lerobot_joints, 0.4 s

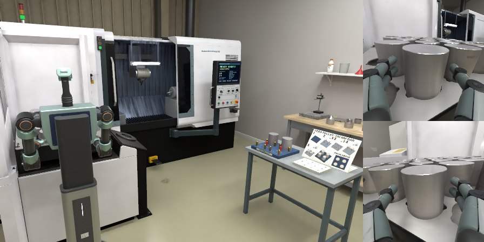R joints 13 0 80 105 -27 -16, 698 -132 255, 88 45 16, 44 -90 8, 108, tips 0 -63 146, 12 62 147, -12 62 147. L joints 13 1 79 107 -27 -18, 701 144 256, 89 -43 16, -42 -90 -7, 107, tips 0 63 145, 12 -61 146, -12 -62 147. Torso joints 811. Base. Camera -1629 166 926, 83 -50 -25, -51 -86 2
{"right_j1.pos": 13.2, "right_j2.pos": -0.1, "right_j3.pos": 79.6, "right_j4.pos": 104.8, "right_j5.pos": -27.5, "right_j6.pos": -16.5, "right_grip.pos": 86, "right_thumb_x.pos": 0.0, "right_thumb_y.pos": -63.1, "right_thumb_z.pos": 145.5, "right_index_x.pos": 11.5, "right_index_y.pos": 61.9, "right_index_z.pos": 146.6, "right_middle_x.pos": -11.5, "right_middle_y.pos": 62.0, "right_middle_z.pos": 146.8, "left_j1.pos": 13.3, "left_j2.pos": 0.9, "left_j3.pos": 79.2, "left_j4.pos": 107.3, "left_j5.pos": -26.7, "left_j6.pos": -18.0, "left_grip.pos": 85, "left_thumb_x.pos": 0.0, "left_thumb_y.pos": 62.7, "left_thumb_z.pos": 145.2, "left_index_x.pos": 11.5, "left_index_y.pos": -61.5, "left_index_z.pos": 146.4, "left_middle_x.pos": -11.5, "left_middle_y.pos": -61.6, "left_middle_z.pos": 146.6, "t1.pos": 810.5, "forward.pos": 0.0, "left.pos": 0.0, "turn_left.pos": 0.0}

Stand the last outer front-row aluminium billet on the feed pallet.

{"right_j1.pos": 19.1, "right_j2.pos": -2.0, "right_j3.pos": 72.5, "right_j4.pos": 105.0, "right_j5.pos": -27.1, "right_j6.pos": -18.9, "right_grip.pos": 86, "right_thumb_x.pos": 0.0, "right_thumb_y.pos": -63.0, "right_thumb_z.pos": 145.5, "right_index_x.pos": 11.5, "right_index_y.pos": 62.3, "right_index_z.pos": 146.5, "right_middle_x.pos": -11.5, "right_middle_y.pos": 62.4, "right_middle_z.pos": 146.7, "left_j1.pos": 18.7, "left_j2.pos": -1.0, "left_j3.pos": 73.0, "left_j4.pos": 106.7, "left_j5.pos": -26.5, "left_j6.pos": -19.7, "left_grip.pos": 85, "left_thumb_x.pos": 0.0, "left_thumb_y.pos": 62.9, "left_thumb_z.pos": 145.1, "left_index_x.pos": 11.5, "left_index_y.pos": -61.7, "left_index_z.pos": 146.4, "left_middle_x.pos": -11.5, "left_middle_y.pos": -62.0, "left_middle_z.pos": 146.5, "t1.pos": 810.5, "forward.pos": 0.0, "left.pos": 0.0, "turn_left.pos": 0.0}
